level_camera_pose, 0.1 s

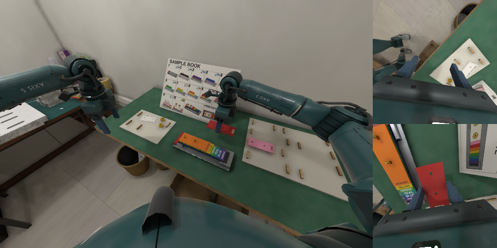R 153 396 409, 0 100 0, 46 0 89, 54. L -297 334 363, 0 100 0, -1 0 100, 80. Base. Camera 1365, 0 68 73, 100 0 0
R538599352500600500546500589054 L426583341500600500499500600080 B500500500

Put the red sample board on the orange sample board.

R527598348500600500546500589044
